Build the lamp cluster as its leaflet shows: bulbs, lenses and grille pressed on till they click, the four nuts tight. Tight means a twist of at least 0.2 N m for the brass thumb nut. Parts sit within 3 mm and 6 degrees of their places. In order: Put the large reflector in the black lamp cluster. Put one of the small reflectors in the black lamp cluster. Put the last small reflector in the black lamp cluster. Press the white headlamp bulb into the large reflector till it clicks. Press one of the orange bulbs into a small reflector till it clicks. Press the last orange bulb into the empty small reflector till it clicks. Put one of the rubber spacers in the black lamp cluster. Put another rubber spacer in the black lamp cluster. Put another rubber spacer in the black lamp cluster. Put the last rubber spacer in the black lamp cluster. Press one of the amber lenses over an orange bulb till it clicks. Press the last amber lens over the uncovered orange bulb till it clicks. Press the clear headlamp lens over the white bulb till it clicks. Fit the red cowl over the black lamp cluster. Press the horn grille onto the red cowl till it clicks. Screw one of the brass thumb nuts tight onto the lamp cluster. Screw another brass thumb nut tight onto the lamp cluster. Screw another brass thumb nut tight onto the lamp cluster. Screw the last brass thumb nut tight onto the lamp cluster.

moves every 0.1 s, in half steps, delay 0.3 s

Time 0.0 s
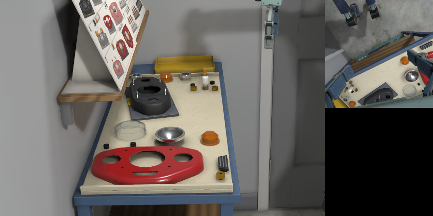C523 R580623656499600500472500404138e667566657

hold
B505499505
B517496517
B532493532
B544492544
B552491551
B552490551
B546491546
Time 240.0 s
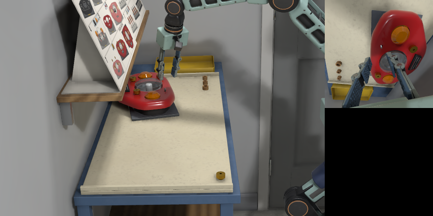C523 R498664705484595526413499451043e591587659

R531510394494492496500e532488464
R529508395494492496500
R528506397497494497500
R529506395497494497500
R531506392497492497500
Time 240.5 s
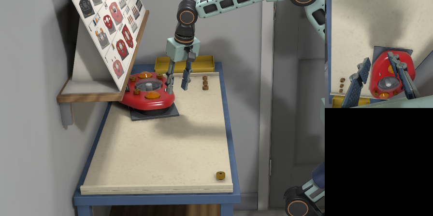C523 R506666677484596522416499446050e601581648

R527504395497492497500
R528500397497494497500
R529500393495492498500
R529498393495492498500
R529498393496494495500
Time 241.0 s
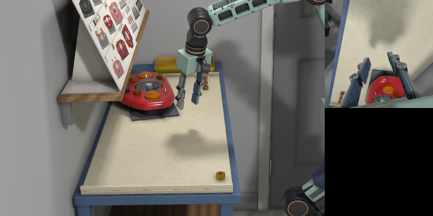C523 R514668648485597519420499440050e609579641

R529498393497494497500
R529500395497492497500
R529500395497492497500
R526506398497492497500
R527510395495492498500
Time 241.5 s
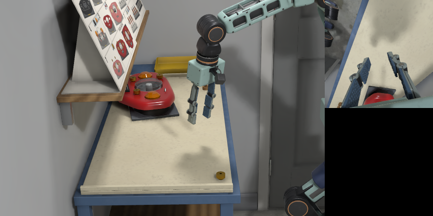C523 R522667619487598515424499435050e613580634

R529516393495492498500
R527520395497494497500
R523526412497494497500
R518532428497494497500
R511540458497496499500
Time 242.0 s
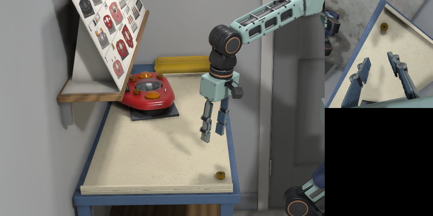C523 R529669590488599511429499430050e613585624

R501544485e500514483
R498530501
hold
hold
hold
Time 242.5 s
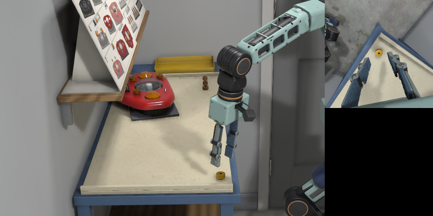C523 R533678575490599510432500427050e612592616

R498518501
R498534501
R497544503
R497540503
R499532503
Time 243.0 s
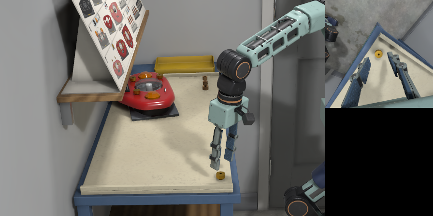C523 R533681575489599509432499427050e611593615

R498522501
R498510501
hold
hold
R500500500500500500464
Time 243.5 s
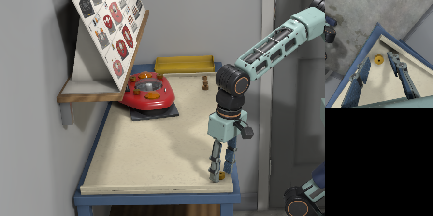C523 R532690575489599509432500427050e610595614

hold
hold
hold
hold
hold
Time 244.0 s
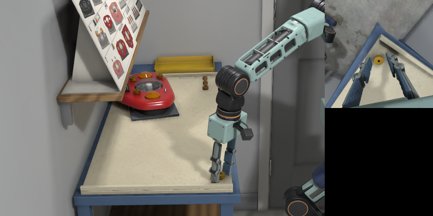C523 R532691575489599509432499427036e610595614

R500498500
R502486499
R502474499
R502478499
hold
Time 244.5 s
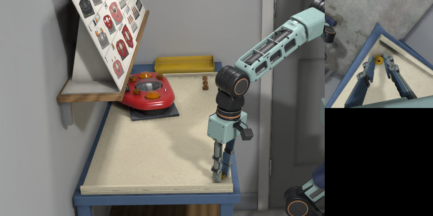C523 R532691575489599509432499427024e610595614

hold
hold
R493484517
R488470540500498500500
R482466570500496500500
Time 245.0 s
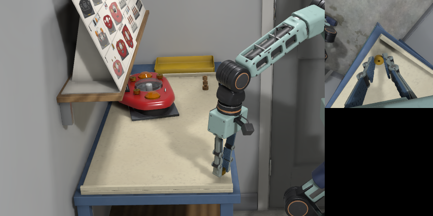C523 R533687575489599509432499427024e611594615

R476470589500494500500
R471474601499494498500
R470480603500494500500
R469486606502494499500
R470488603502494499500
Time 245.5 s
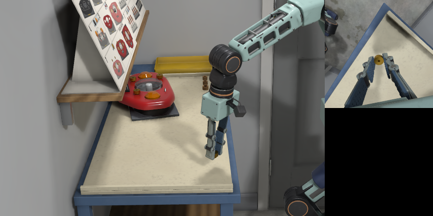C523 R528680591489599508434499425024e611588622

R470490603502494499500
R469488606500494500500
R470488603500496500500
R469486606501496502500
R470486603503494501500
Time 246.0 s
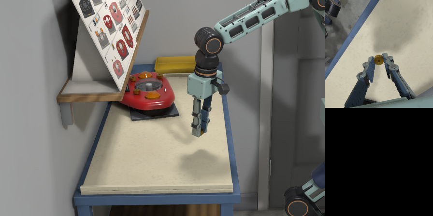C523 R520677620489599508439500421024e608582635

R470484603502494499500e483500531
R469482601500494500500e481502530
R470480603500494500500
R470480603500494500500
R468478604501494502500
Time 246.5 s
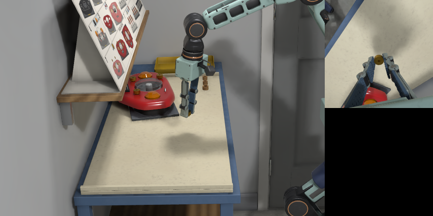C523 R511673649488599508443500418024e604580645

R470480603501494502500
R471482601503494501500
R469486606502496499500
R469492606500496500500
R471502601501494502500
